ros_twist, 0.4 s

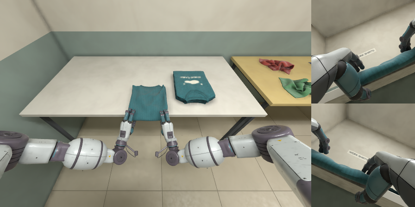R 638 -45 788, 94 20 -27, 28 1 96, 68, tips 22 15 153, 30 103 155, 6 103 155. L 642 149 794, 94 -22 -27, -27 0 -96, 69, tips 21 -14 153, 30 -104 155, 6 -104 155. Base. Head 0 49. Camera 189 0 1449, 66 0 -75, 0 -100 0

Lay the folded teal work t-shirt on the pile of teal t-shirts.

right_twist: {linear: {x: 0.009, y: 0.000, z: -0.004}, angular: {x: 0.00, y: 0.00, z: 0.00}}
right_gripper: {position: 0.056}
right_thumb: {thumb_x: 0.000, thumb_y: 0.005, thumb_z: 0.000}
right_index: {index_x: 0.000, index_y: -0.013, index_z: 0.000}
right_middle: {middle_x: 0.000, middle_y: -0.015, middle_z: 0.000}
left_twist: {linear: {x: 0.010, y: -0.001, z: -0.007}, angular: {x: 0.00, y: 0.00, z: 0.00}}
left_gripper: {position: 0.057}
left_thumb: {thumb_x: 0.000, thumb_y: -0.012, thumb_z: 0.000}
left_index: {index_x: 0.000, index_y: 0.018, index_z: 0.000}
left_middle: {middle_x: 0.000, middle_y: 0.015, middle_z: 0.000}
cmd_vel: {linear: {x: 0.000, y: 0.000}, angular: {z: 0.000}}
head: {pan: 0.00, tilt: 0.00}
